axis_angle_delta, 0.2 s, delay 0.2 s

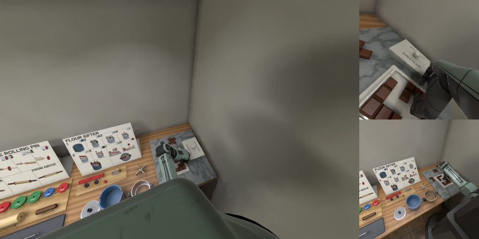R 224 420 37, -1 -10 -99, 100 -5 -1, 17, tips 22 31 129, 23 79 130, 8 54 77, -13 51 68. Base. Head 67 47. Camera 61 74 915, 26 62 -74, 92 -38 0

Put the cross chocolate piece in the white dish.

position: -0.1 4.7 2.0; rotation: 0.08 0.01 1.00 17.8; gripper: 2.9; thumb: 0.0 -0.8 0.0; index: -0.1 1.0 0.0; middle: 0.0 -0.1 1.2; ring: 0.0 -0.2 1.0
base: 0.0 0.0 0.0
head: -0.1 0.0
